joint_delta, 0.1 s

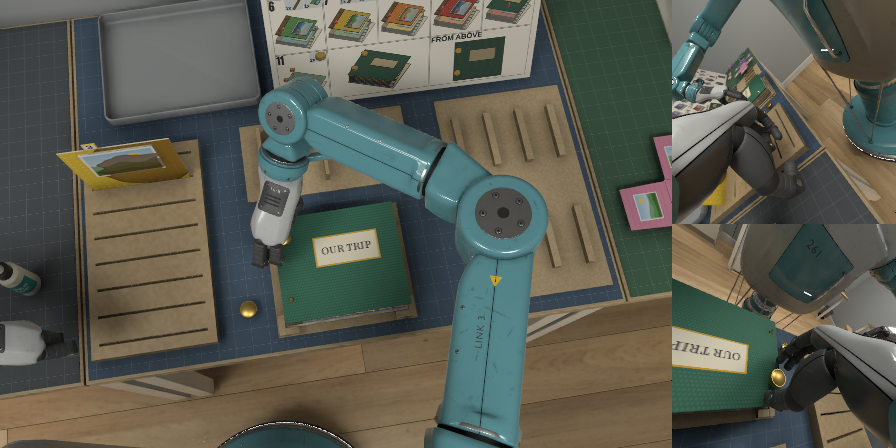R joints 102 26 -98 79 128 -88 -100, 473 -104 60, -1 1 -100, -86 51 1, 43, tips 15 18 124, 24 76 126, 6 76 125. L joints 113 82 -103 135 114 -58 -44, 345 227 94, 0 0 -100, -1 100 0, 23, tips 16 -20 106, 17 -73 107, 6 -44 74. Torso joints 205. Base. Camera 199 -143 979, 29 -4 -95, -14 -99 0

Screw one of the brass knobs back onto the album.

R501494499494497491492499t500500500i500501500m500500500 L500500500500500500499501t500500500i500500500m500500500
